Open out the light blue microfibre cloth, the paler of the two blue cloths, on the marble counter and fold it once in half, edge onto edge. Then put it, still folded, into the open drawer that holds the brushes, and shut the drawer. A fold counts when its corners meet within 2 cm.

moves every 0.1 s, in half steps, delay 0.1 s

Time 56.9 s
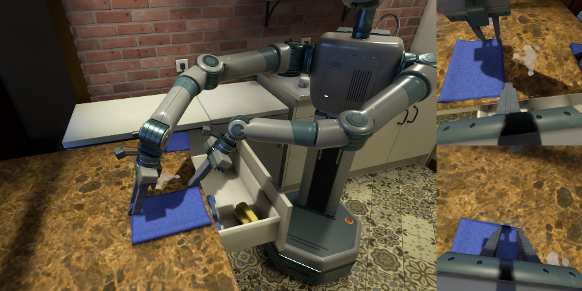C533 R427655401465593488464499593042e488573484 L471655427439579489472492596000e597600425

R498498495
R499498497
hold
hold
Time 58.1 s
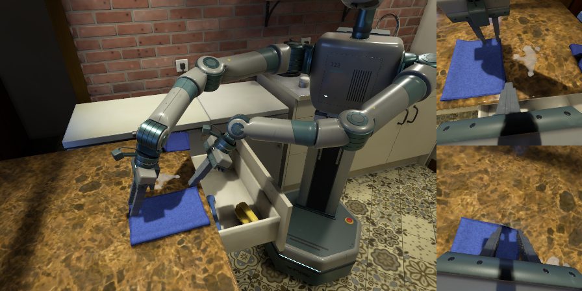C533 R426655400465593487462499593042e488574483 L471654426439579489471492595000e597599425

L514462438494494495500
L513476440497488497510
L509490460521462503508
L507496479547430512500
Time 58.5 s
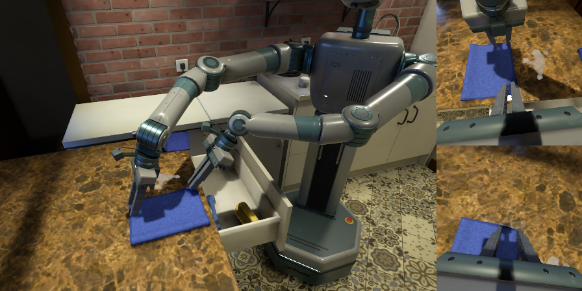C533 R427655400465593487462499593042e488573484 L472648416442580484464493593009e597594423

L505498494568404519500e494528517
L504498500575392523511e496534520
L504498502579390524500
L504498502579388524508
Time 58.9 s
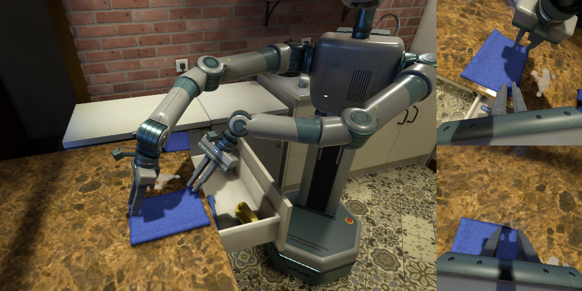C533 R426655400465593487462499593042e488573484 L473648415442580483425457550017e597599424

L502498501581388525500
L504498502581388525505
L504498502579390524500
L504496502577392523506e493514516
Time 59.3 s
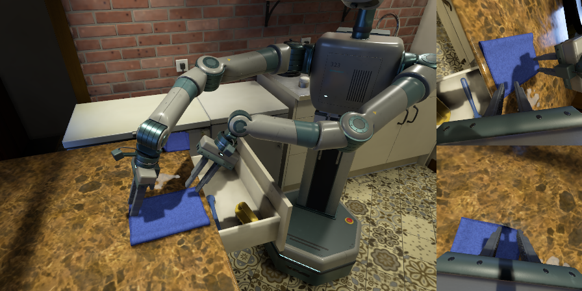C533 R426655400465593487462499593042e488573484 L473648416442580483424440476028e597603427

L504498502577392523500
L503496499577392523505e496502509
L504498500577392523500
L504498500577390523506e493502510
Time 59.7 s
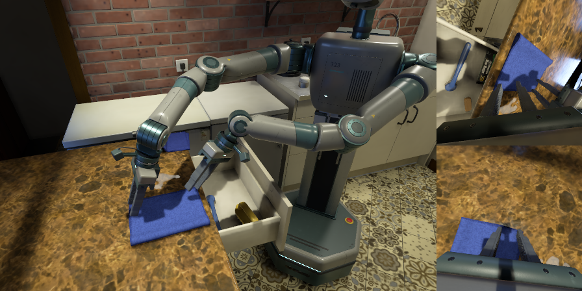C533 R426655400465593487462499593042e488573484 L473648416442580483458453422039e596605428

L504498502579390524500e496504509
L503498503579392524500e495500506
L502502501559416520500
L502510501535450511500e498496504
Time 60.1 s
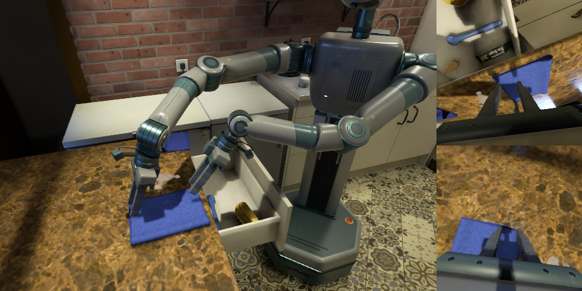C533 R426655400465593487462499593042e488573484 L473648415442580483523497403045e596606429

L504520502e497496501
L504528502e498494499
L504530500e499500502
R503500503 L504526500e499498502
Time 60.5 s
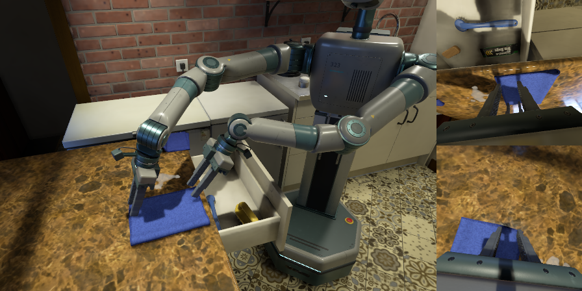C533 R427655400465593487462499593042e488573484 L472653416442580483532503405045e597606428

L504518500
hold
L504502502
hold
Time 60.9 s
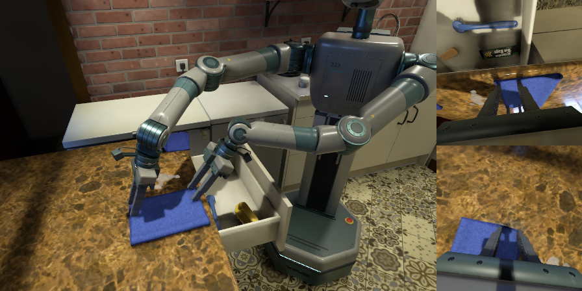C533 R426656400465593487462499593042e488574484 L473655415442580483532503405044e597606428

R504500502
hold
hold
R504502502
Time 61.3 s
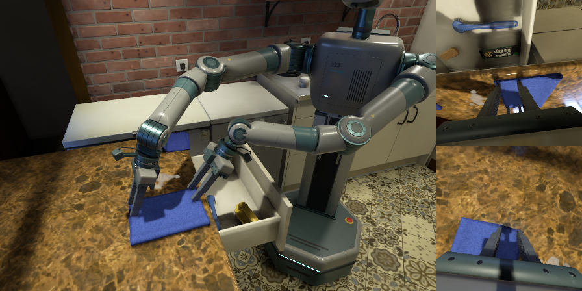C533 R427656400465593487462499593042e488574484 L473655415442580483532503405045e597606428

R504502502500500500490 L504500502502500501490
R504502502500500500490 L504500502502500501490
R503502503500500500490 L504500502502500501490
R503502503500500500496
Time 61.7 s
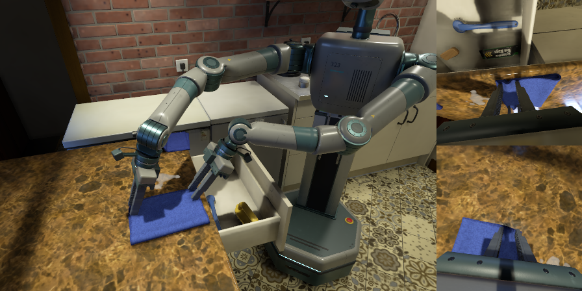C533 R427656400465593487462499593031e488574484 L473655415442580483532503405035e597606428

hold
hold
L502500501500500500504
L502500501500500500503
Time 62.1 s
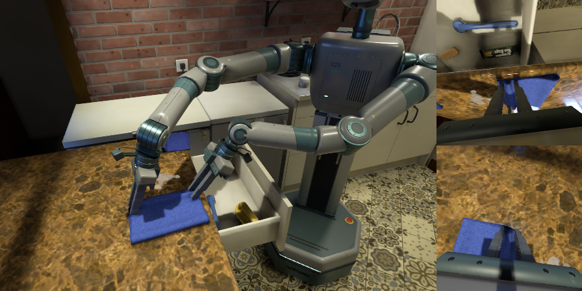C533 R427656400465593487462499593029e488574484 L473655415442580483532503405029e597606428

R503502503502500501490 L504500502500500500490
R504502502502500501490 L504498502500500500490
R504502502502500501496 L504500502500500500492
hold
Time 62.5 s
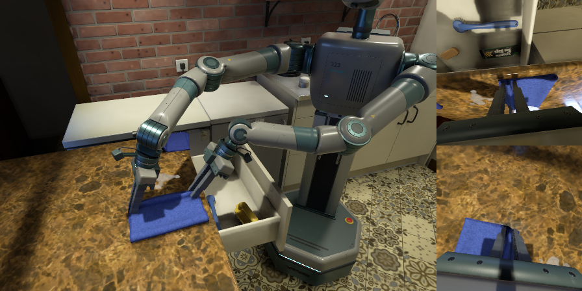C533 R427656400465593487462499593015e488574483 L473655416442580483532503405014e597606428

hold
hold
R503502503500500500492 L504498502501500498493
R503502503500500500492 L504498502501500498493
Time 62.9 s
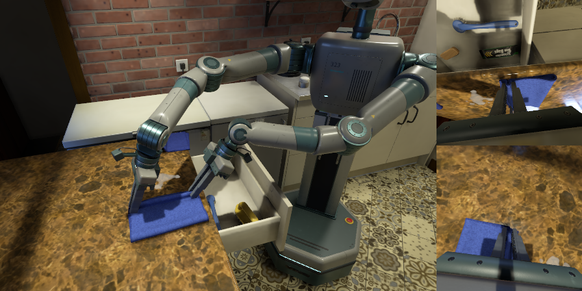C533 R427656400465593487462499593007e488574483 L473655416442580483532503405007e597606428

hold
hold
hold
hold
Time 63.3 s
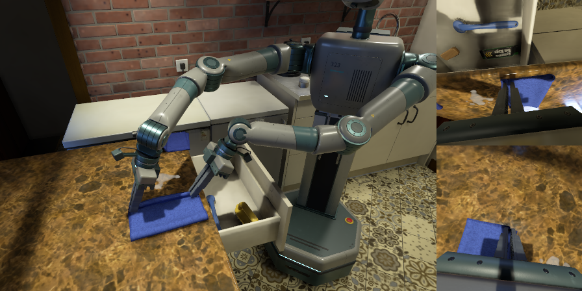C533 R427656400465593487462499593007e488574483 L473655416442580483532503405007e597606428

hold
hold
hold
hold
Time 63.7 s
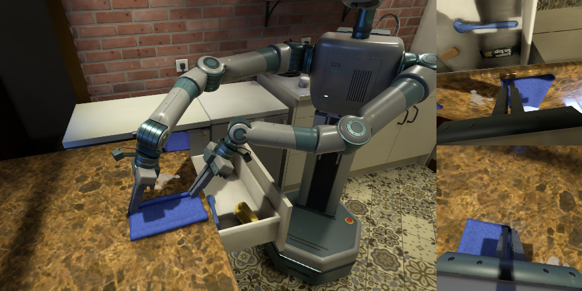C533 R427656400465593487462499593007e488574483 L473655416442580483532503405007e597606428

hold
hold
hold
hold
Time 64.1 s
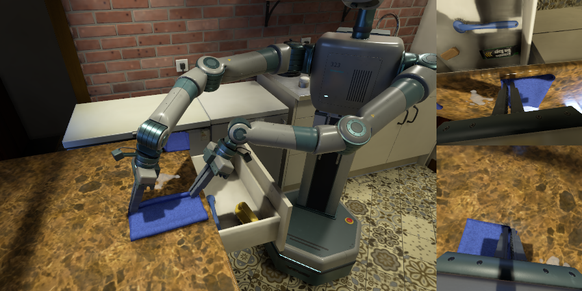C533 R427656400465593487462499593007e488574483 L473655416442580483532503405007e597606428

hold
hold
hold
hold
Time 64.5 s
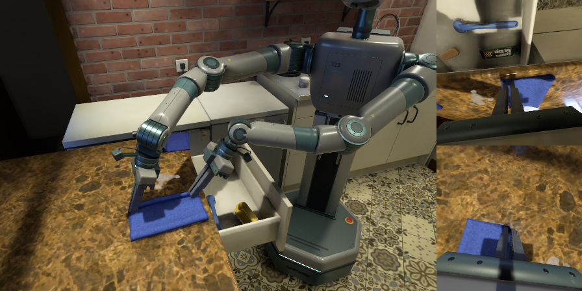C533 R427656400465593487462499593007e488574483 L473655416442580483532503405007e597606428

hold
hold
hold
hold
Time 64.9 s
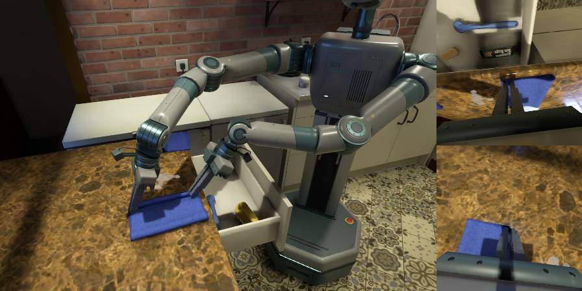C533 R427656400465593487462499593007e488574483 L473655416442580483532503405007e597606428

hold
hold
hold
hold
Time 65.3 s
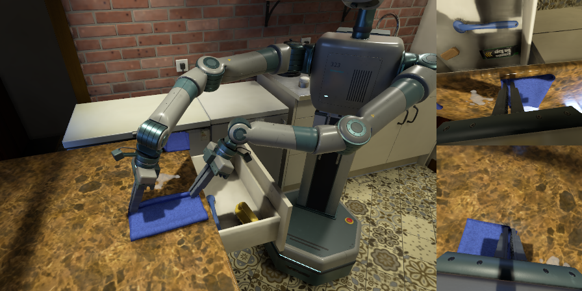C533 R427656400465593487462499593007e488574483 L473655416442580483532503405007e597606428

hold
hold
hold
hold
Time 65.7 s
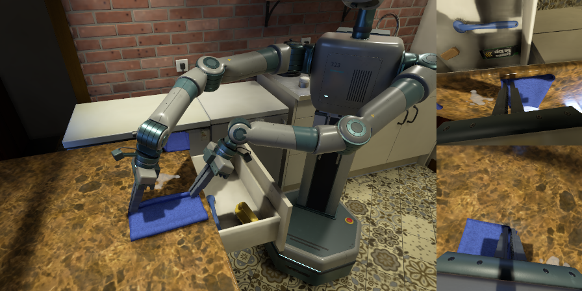C533 R427656400465593487462499593007e488574483 L473655416442580483532503405007e597606428

hold
hold
hold
hold
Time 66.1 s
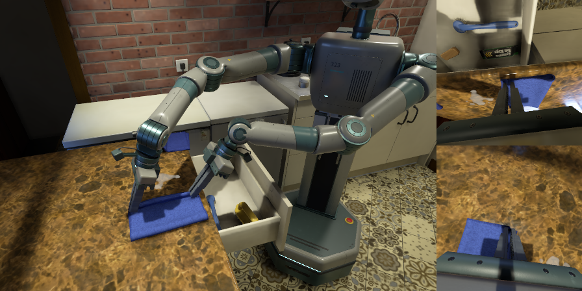C533 R427656400465593487462499593007e488574483 L473655416442580483532503405007e597606428

hold
hold
hold
hold
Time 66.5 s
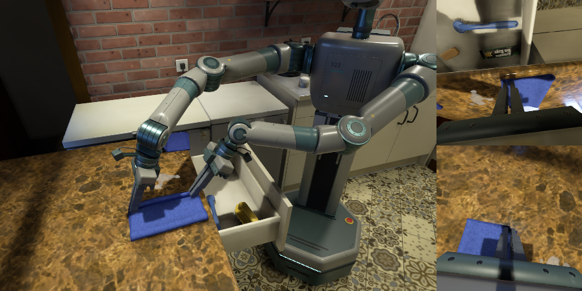C533 R427656400465593487462499593007e488574483 L473655416442580483532503405007e597606428

hold
hold
hold
hold
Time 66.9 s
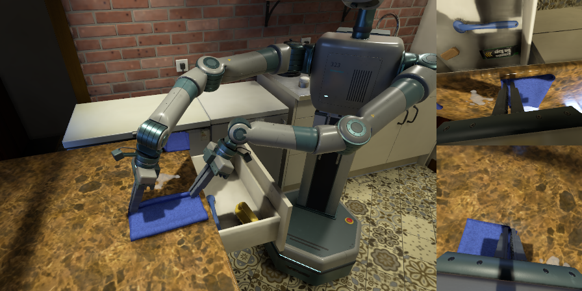C533 R427656400465593487462499593007e488574483 L473655416442580483532503405007e597606428

hold
hold
hold
hold
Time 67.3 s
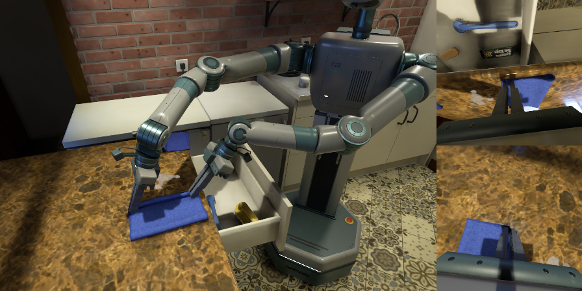C533 R427656400465593487462499593007e488574483 L473655416442580483532503405007e597606428

hold
hold
hold
hold
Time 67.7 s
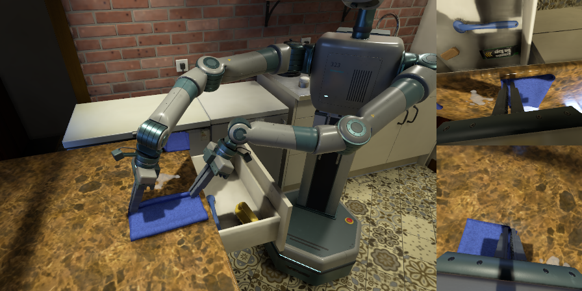C533 R427656400465593487462499593007e488574483 L473655416442580483532503405007e597606428

hold
hold
R504490500 L505488498
R505476498 L506474496499500502500
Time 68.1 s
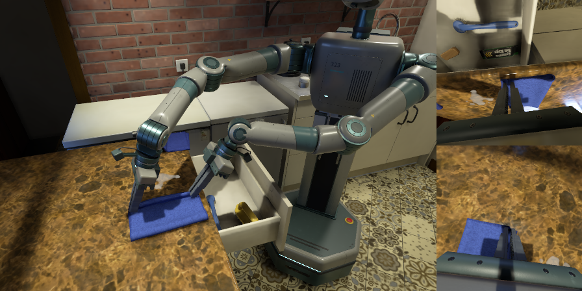C533 R427655400465593487462499593007e488574483 L473655416442580483532503405007e597606428

R510450493 L507448490
R514422489499502502500 L510424487497500501500
R518402488 L515406485497500501500
R520392494500504500500 L522396486496500500500
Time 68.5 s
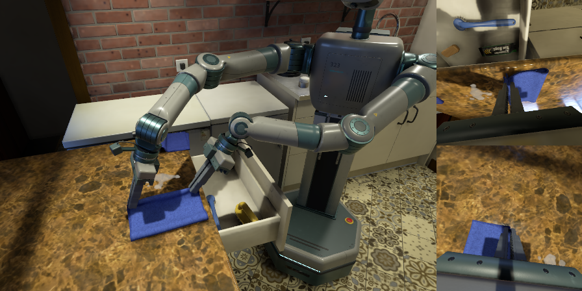C533 R428646398465593487463499593007e489569483 L473645413442579482532502405007e598601424

R525388507499512497500e509442500 L530392487494508499500
R530384522497522497500e502434516 L537388490492518499500
R536384542494530495500e489422539 L545386496493526497500
R540388557492532494500 L550390500493532497500
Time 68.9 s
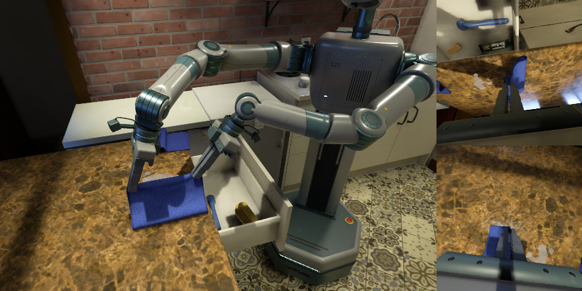C533 R432628400465593489472501596007e488557487 L478628411441579483525498403007e601593417

R542404573492536494500 L550404511490534498500
R540424586492538494500 L546424519488538497500
R538450602491544496500 L542448530487540499500
R536468615493546497500e469468598 L536468538487542501500
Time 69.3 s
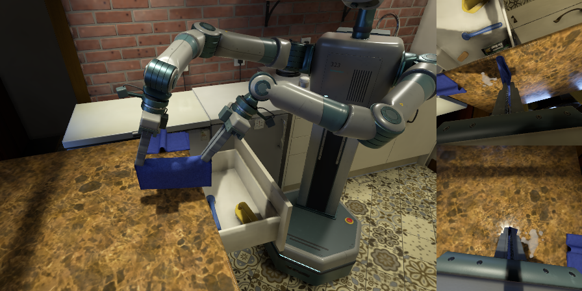C533 R438615413465593491492507599007e483546502 L486614414439579491505492400007e607588410

R538484626492548499500e470474607 L531484544486544502500
R542490632492548499500e473478609 L529490548486546502500
R545494634492550499500 L526494549486546502500
R547496635492550499500 L522494549486546502500
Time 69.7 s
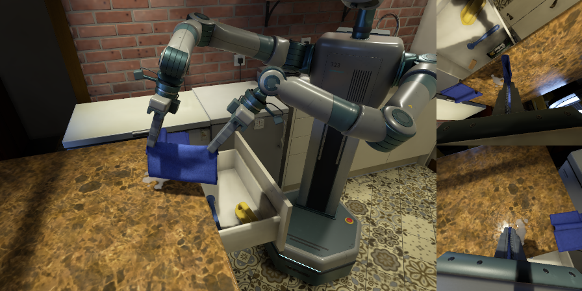C533 R444612433463593495519512597007e478542521 L490612421437578499481484403007e611589406

R550498634492550499500 L517496551486544502500
R551498632492548499500e479530602 L513496554486544502500
R551498630492548499500 L511498560486544502500
R551500630493550501500 L508498561485546504500
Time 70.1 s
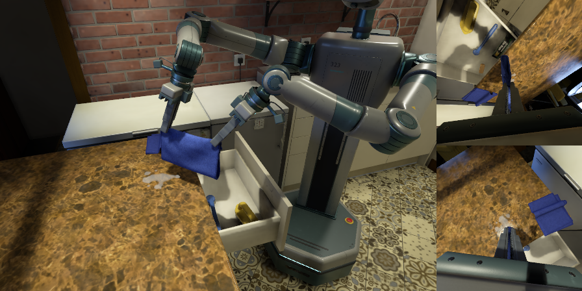C533 R452612454463593500544518588007e475545539 L492612429437577508458476412007e612589405

R551502630495550502500 L504500565489546506500
R551502632496550505500 L499500570490546507500
R551504632496548505500e499532585 L495502575492546508500
R551504632496548505500e502534584 L492504577494546508500
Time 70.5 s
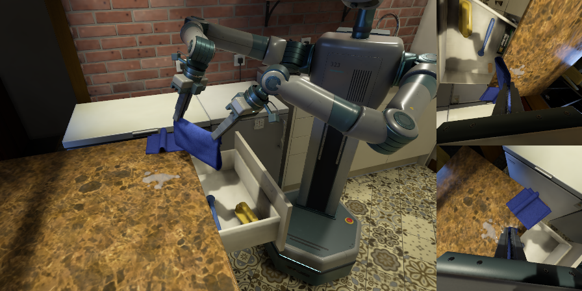C533 R459613475461592506565522572007e474551555 L492612440438576520438469428007e611590407

R553506631496548505500e505536583 L488504580494546508500
R554508629496548505500 L486506581494544508500
R555508623496548505500 L483506582494544508500
R552508613497546503500 L485506579494542508500
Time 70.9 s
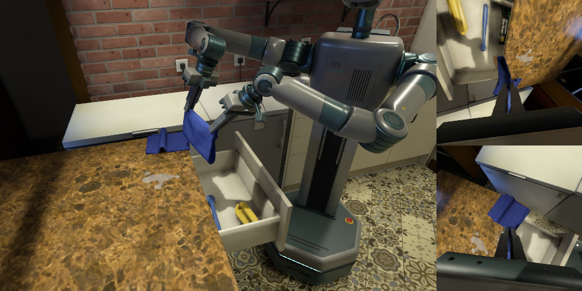C533 R468614495461591513581527552007e475558569 L489614453442574532424464446007e607592411

R543504591498538504500 L488502567495534506500
R532502565499528502500 L494500548498524505500
R522500538 L499498528498514504500
hold
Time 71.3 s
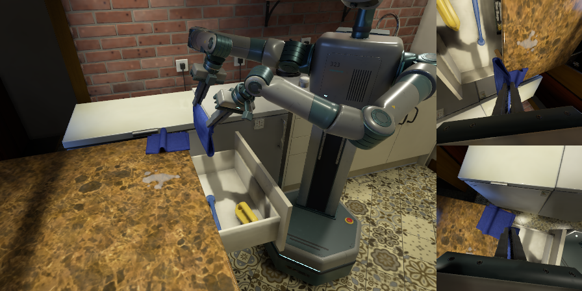C533 R473615507462591518588529537007e476563576 L487614462445573540417460460007e603593415

L502498505
hold
hold
L504498502
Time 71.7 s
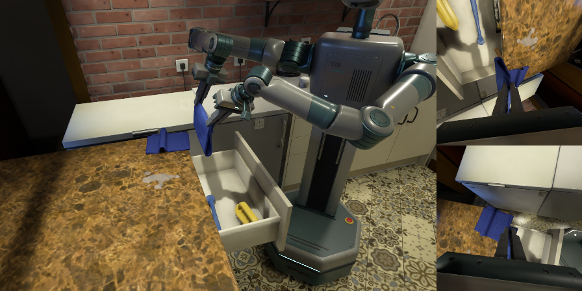C533 R474615508463591519589529536007e477563576 L487614462445573541417460461007e602593416

hold
hold
hold
R502498501
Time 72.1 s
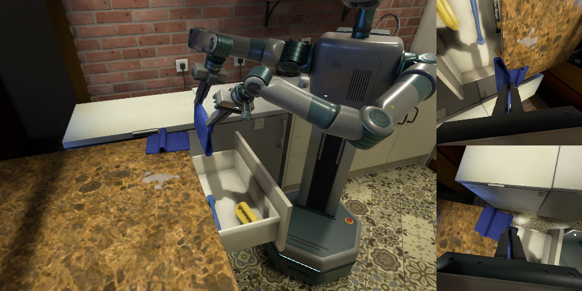C533 R474615508463591519589529536007e477563576 L487615462445573540417460461007e603593416

hold
hold
hold
hold
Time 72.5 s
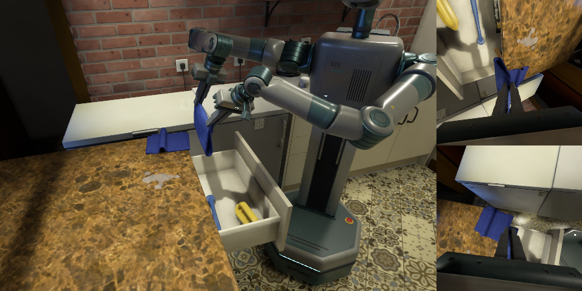C533 R474615508463591519589529536007e477564576 L487615462445573540417460461007e603593416

hold
hold
R504502502 L504502502e495510506
R504512502e501512498 L504512502e495520506
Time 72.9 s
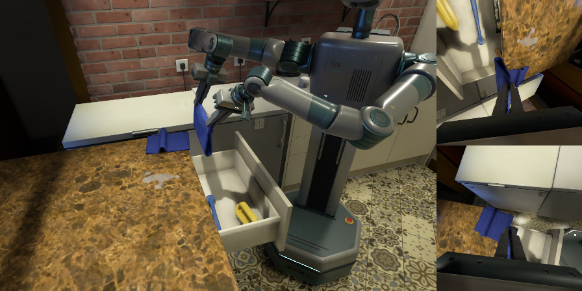C533 R474615508463591519589529536007e477564576 L487615462445573540417460461007e603593416

R504526502e501526498 L504528502e495534506
R504542502e501538498 L502542501e496546505
R504556502e499554497 L502556501e498558505
R502562501e498556499 L502562501e498560504
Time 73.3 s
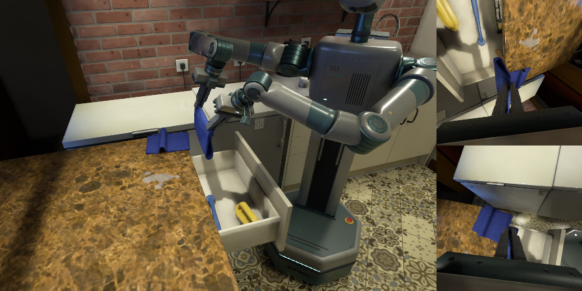C533 R474621508463591519589529536007e477569577 L487621462445573540417460461007e602600416

R502556501e499554497 L504556502e498556504
R502552501e499550497 L504552502e498552504
R504544502e499546497 L504544502e497546503
R504542502e501546498 L504544500e497546503
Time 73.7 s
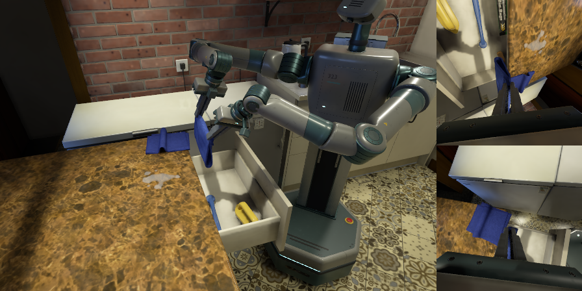C533 R473631508463591519589529536007e477577577 L487630462445573541417460461007e603609416

R504546502e501550498 L504546500e497548503
R504546500e499552497 L504548500e497550503
R504546502e499550497 L504546502e496550505
R504544502e499546497 L502544501e496546505
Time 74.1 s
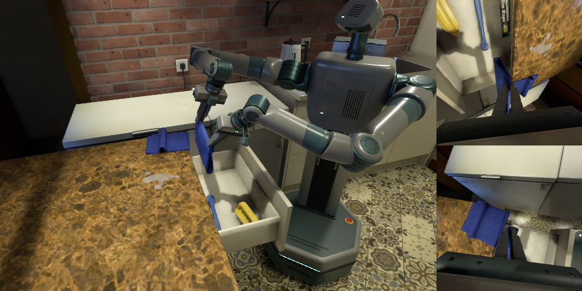C533 R474639508463591519589529536007e477586577 L487638462445573540417460461007e603616416

R502540501e501544498 L504540502e496542505
R502542501e501544498 L504540502e497542503
R502542501e501546498 L504542502e497546503
R504548502e501550498 L502548501e497550503
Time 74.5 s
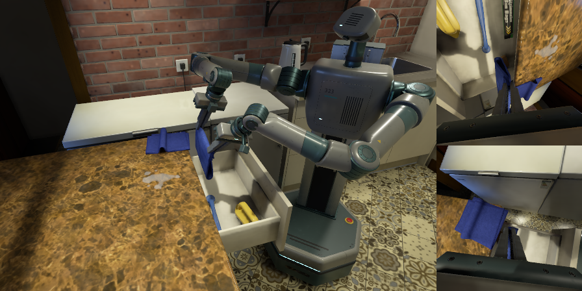C533 R474646508463591519589529536007e477593577 L487645462445573540417460461007e603624416

R504550502e499554497 L502550501e496554505
R504548502e499552497 L502548501e496552505
R502542501e499548497 L504542502e497546503
R502530501e499542497 L504530502e495536502
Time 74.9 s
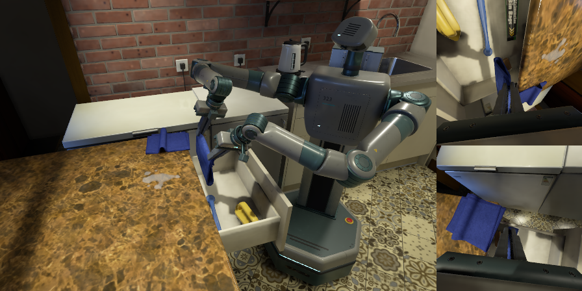C533 R474653508463591519589529536007e477599577 L487653462445573541417460461007e602630416

Le497524503
hold
hold
hold
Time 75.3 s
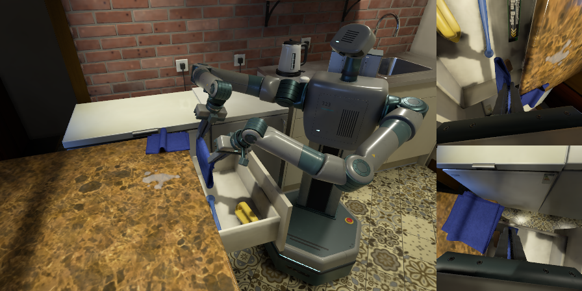C533 R474656508463591519589529536007e477605577 L487656463445573540417460461007e602635416

R504500500 L503502499
R503510499501502498500 L501512498501500498500
R502526496 L502526496500502496500
R501552492502502495500 L501552494502504490500
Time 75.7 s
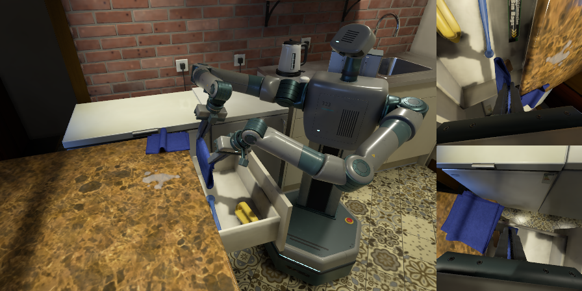C533 R474657508463591519589528536007e477604576 L487657462446573541417460461007e602635416

R502578490502502490500 L500578489502506486500
R510594491505502485500 L509596491504506480500
R521602498504504480500 L520604496506508476500
R535602505506504476500 L534602507509508471500
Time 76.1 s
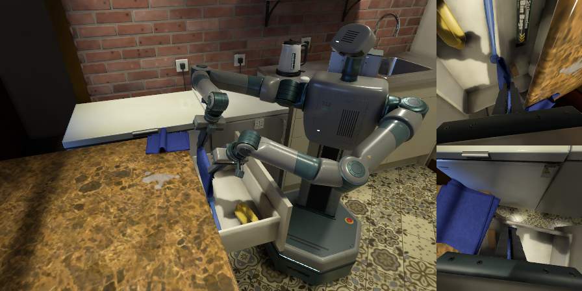C533 R474672507471593522591520535007e476607574 L488671461455578544412470463007e600639420

R547598512508504473500 L545600511508510468500
R556592516509504471500 L556590516508510467500
R564584518507504470500 L565584520509512465500
R570574520508506468500 L572574521509512465500
